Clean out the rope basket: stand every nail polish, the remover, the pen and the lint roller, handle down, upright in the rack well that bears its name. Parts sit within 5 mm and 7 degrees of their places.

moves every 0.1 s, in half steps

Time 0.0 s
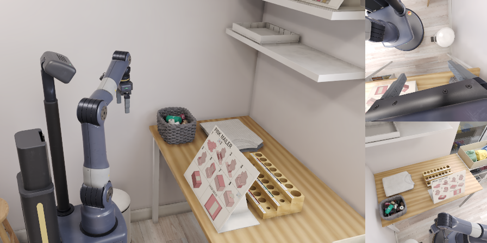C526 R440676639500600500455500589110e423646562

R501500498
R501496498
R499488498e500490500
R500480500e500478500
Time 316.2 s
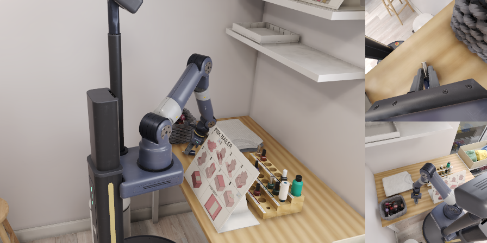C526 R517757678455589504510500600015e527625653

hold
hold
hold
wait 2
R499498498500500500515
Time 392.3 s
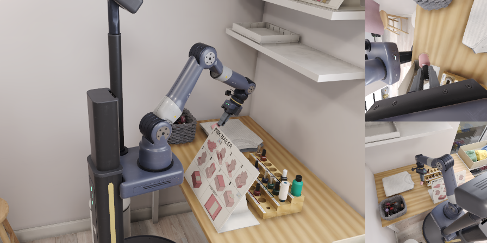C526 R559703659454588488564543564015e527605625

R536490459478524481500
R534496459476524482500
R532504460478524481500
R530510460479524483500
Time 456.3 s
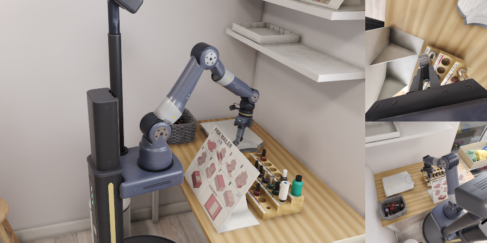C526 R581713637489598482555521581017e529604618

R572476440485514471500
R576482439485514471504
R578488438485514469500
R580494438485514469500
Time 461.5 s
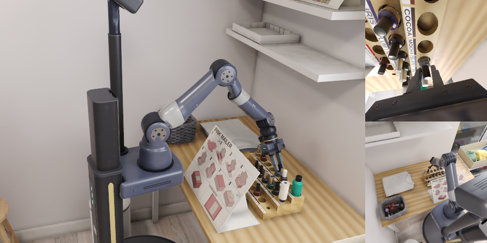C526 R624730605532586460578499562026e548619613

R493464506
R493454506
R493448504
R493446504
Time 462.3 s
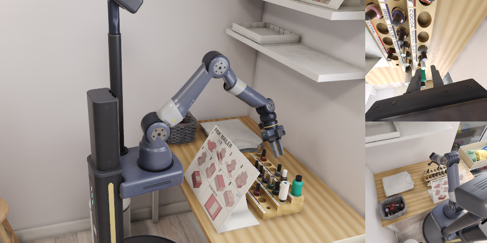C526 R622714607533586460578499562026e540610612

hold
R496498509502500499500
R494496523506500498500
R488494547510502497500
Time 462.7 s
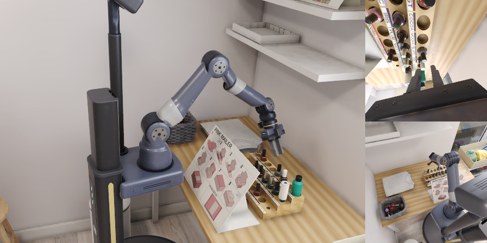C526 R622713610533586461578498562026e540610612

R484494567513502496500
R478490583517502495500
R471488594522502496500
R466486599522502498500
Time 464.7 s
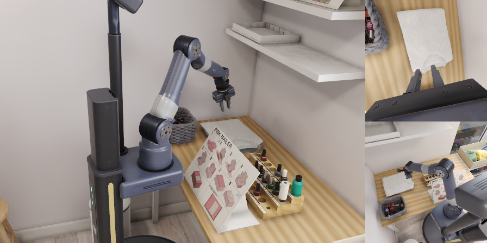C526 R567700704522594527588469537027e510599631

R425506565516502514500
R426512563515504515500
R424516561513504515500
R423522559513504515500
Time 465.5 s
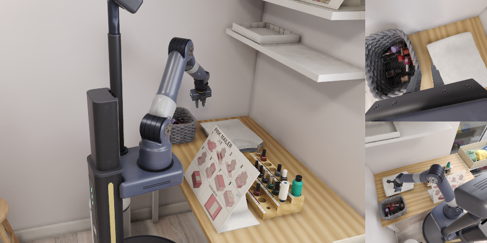C526 R534710731504591542595484526027e504605645

R419542546507506517500
R418544542507508517500
R419546536504508515500
R431548528504506513500
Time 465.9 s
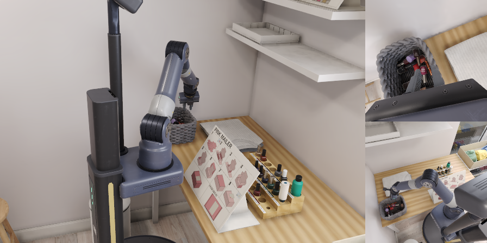C526 R516720741495589545598495520027e500611654

R449548519503504510500
R473544508502502506500
R490538501
R499526496
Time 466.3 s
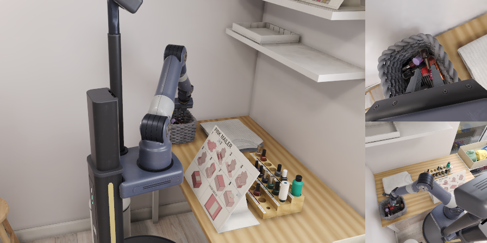C526 R509730743492588546598500518027e499617660

R499514496
R499506498
hold
hold
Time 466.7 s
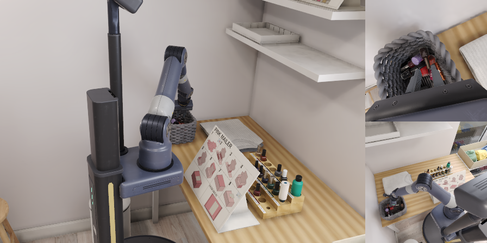C526 R509732743492588546598500518027e499618661

hold
hold
hold
R501498498
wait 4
R499500498
R500504500499498498500
R501508502499498496500
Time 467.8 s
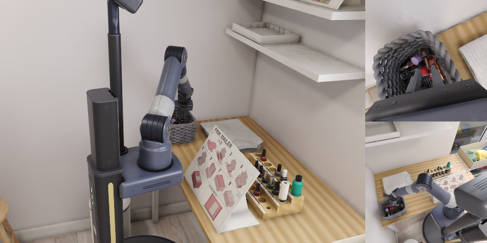C526 R509733744492588546598499519027e499618661

R501510502501498496500
R501508502501498496503
R501508502
R499508502499498498500
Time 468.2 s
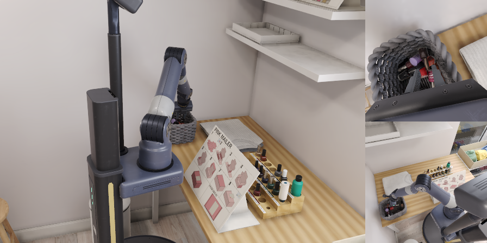C526 R509735745494589546598496520030e499620663

R501508502501498496495
R501508502
R501510502499498498500
R501510504499498498500
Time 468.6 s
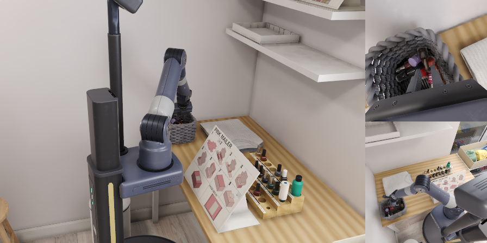C526 R509738745495589546597494522025e499622664

R501508504
R501508502
R499508502
R499508502
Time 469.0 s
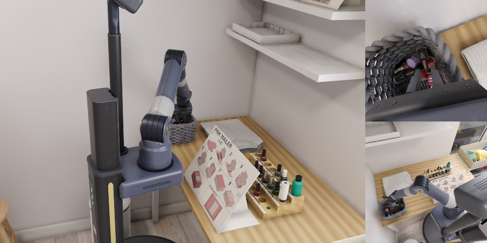C526 R509740747495589546597494522025e499624666

R499506502
R499506502
R499506502
R501506502
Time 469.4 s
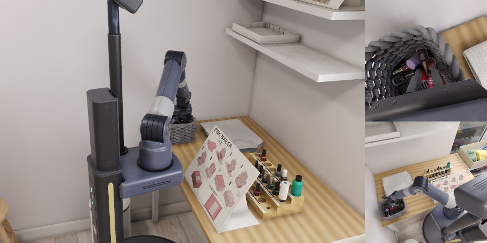C526 R509742748495589546597494522025e499625667

R501506502
hold
R500500500
hold
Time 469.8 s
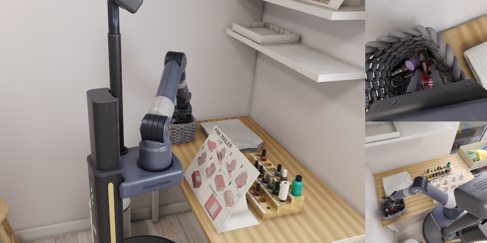C526 R509743748495589546597494522025e499626667

hold
hold
R499498498501500498494
hold
R499498496500500500494
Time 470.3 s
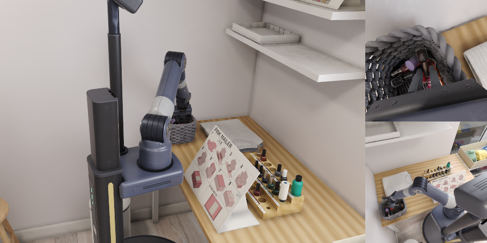C526 R509743748496589546597493522015e499626667

hold
R499498498500500500495
hold
R499498498500500500495
hold
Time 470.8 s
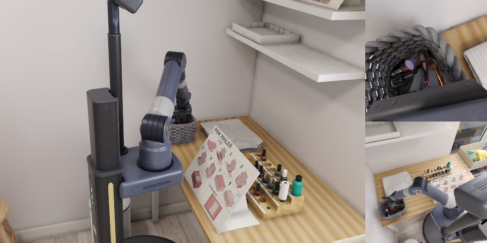C526 R509743748496589546597493522013e499626667

hold
hold
hold
hold
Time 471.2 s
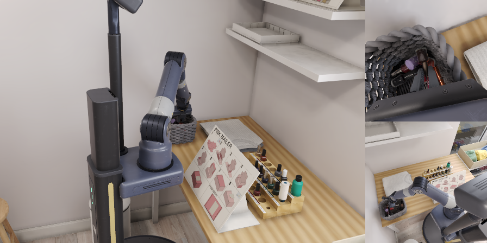C526 R509743748496589546597493522013e499626667

R499496496
R498492494
R498486492
R499480488
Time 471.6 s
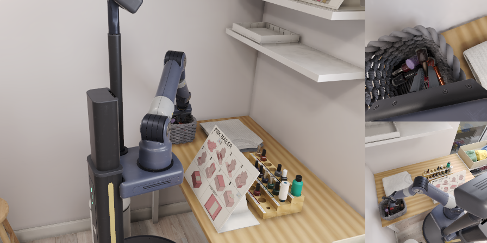C526 R509741748496589546597493522013e498625667

R498466486
R498452486
R498440484
R501430483
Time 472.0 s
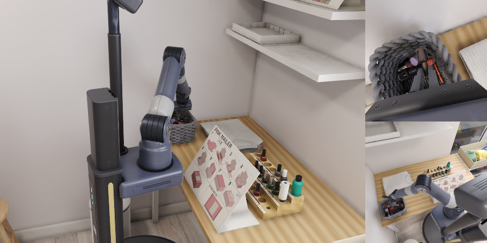C526 R508732745496589546597493522013e497618661

R510428478499498498500
R526436474498496492500
R545446467497496488500
R559452458496496485500
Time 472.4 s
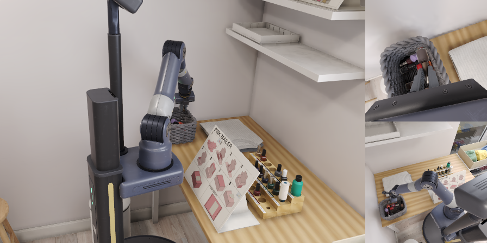C526 R512720740499589545597489524013e497609652

R572458453495494481500
R582464445491494477500
R584468439490494478500
R579468436490494478500
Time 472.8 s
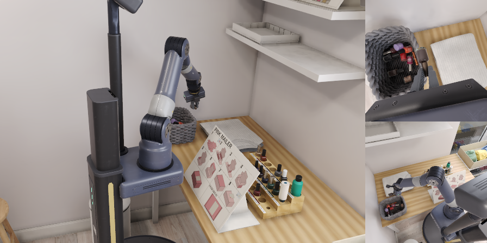C526 R529711730510591540593477529013e500603643

R578466436489496476500
R576466432489496476500
R576464431488496479500
R573462427488496479500
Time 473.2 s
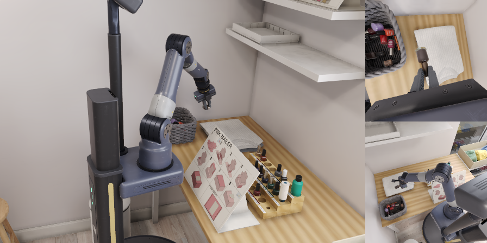C526 R548703713526591533586463536013e502598634

R570464426485496477500
R570466424485496477500
R571470421484498480500
R569476422482498480500
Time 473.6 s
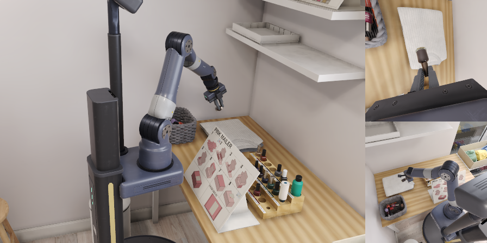C526 R564696697539589524578454543013e502594626

R567482423479498479500
R567484423480498481500
R565488421478498481500
R564492417476496482500
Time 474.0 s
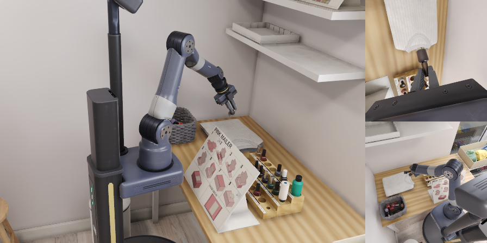C526 R577693682550586513571451550013e504593621

R562496420475496484500
R564500419473496485500
R562506420473496487500
R562508420471494487500
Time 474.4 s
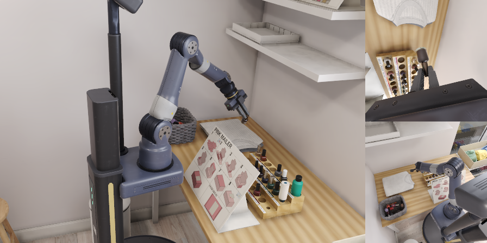C526 R593693663560580497563455563013e508594619

R562514420470494490500
R560520420471494492500
R556524420469492492500
R554530414467490495500
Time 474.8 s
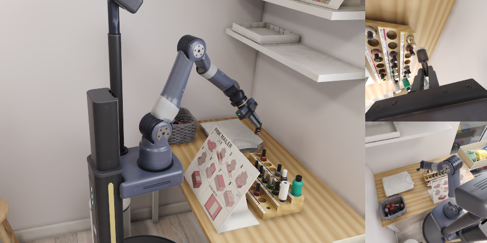C526 R606697645566573482556467576013e516597619

R550532413468490497500
R546532412468490499500
R542534415469490501500
R538538423469490501500
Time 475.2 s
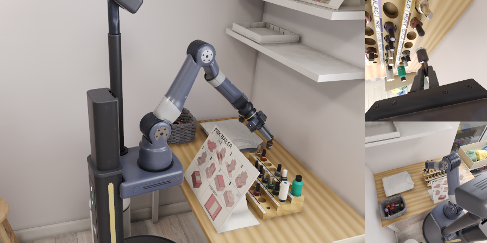C526 R615703628568567472551484585013e526602617

R528540438475490501500
R518540455484492502500
R509540473490496501500
R504542484
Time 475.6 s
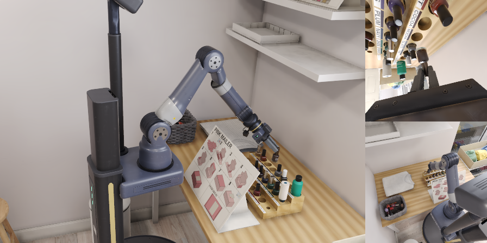C526 R622713616570563466545499589013e535607617

R500540494498500501500
R498532499
R498520501
R498512501
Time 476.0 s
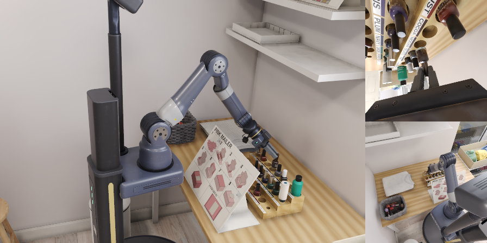C526 R622720615569563465545500589013e539611618

R498506501
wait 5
R498498499
hold
hold
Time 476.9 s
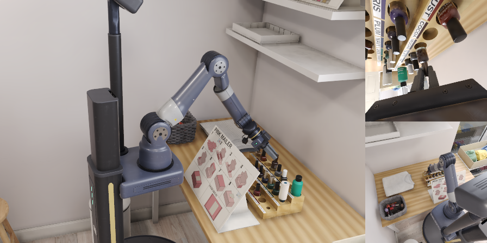C526 R622721615569563465545500589013e540612619

hold
hold
R498500499499500498500
R498502499498500494500
R496504499497500490500
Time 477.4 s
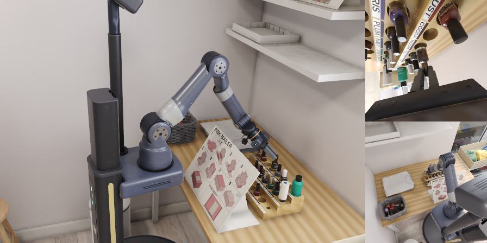C526 R621721615571561465545499589013e540612619

R496506501498500492500
R498508501499500496500
R498508499
R498508499
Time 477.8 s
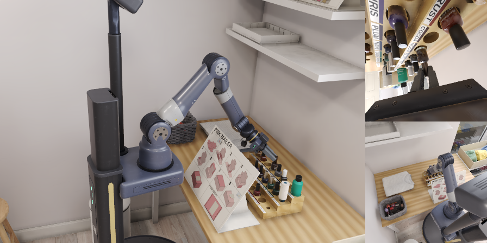C526 R621723616573558464545499589013e541614621

R498510499
R499510498
R499508498
R498508499
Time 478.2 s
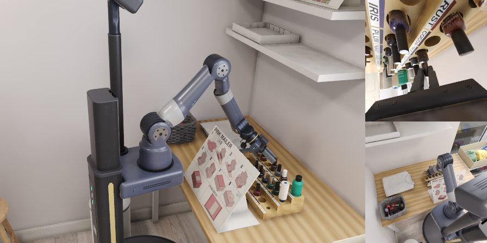C526 R621726616573558464545499589013e543616621

R498508499
R499510498
R499510498
R498510499
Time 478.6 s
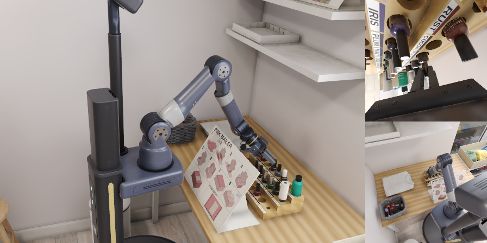C526 R621728616573558464545499589013e544618622

R498498499
hold
hold
hold
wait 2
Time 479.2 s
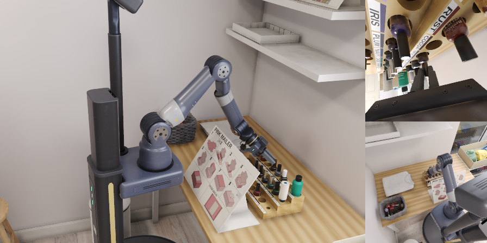C526 R621728616573558464545499589013e544617622

R500498500500500500515
R500498500499500498509
hold
R498500499500500500500
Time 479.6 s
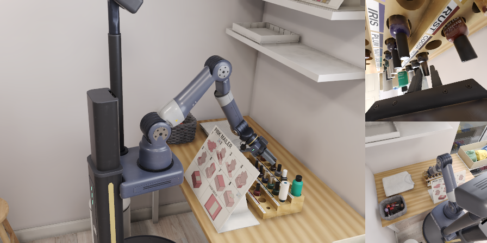C526 R621728616573558464545499589022e544618622

hold
R498496499
R498492501
R494486502
R490478503
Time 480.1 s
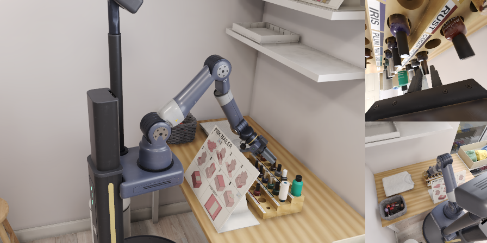C526 R621726616573558464545499589022e543617622

R487470504
R487460506
R487454506
R487450504
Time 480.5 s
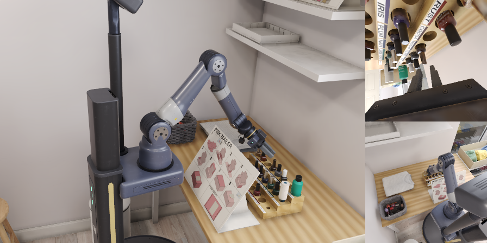C526 R618718617573558464545499589022e537611621

R488458503
R494472502
R498486501
R498494499
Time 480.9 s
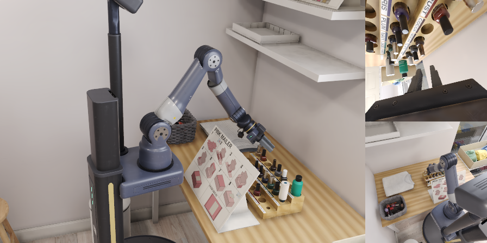C526 R616712618573558464545499589022e533606619

hold
hold
R498496509504502499500
R496494522508502498504
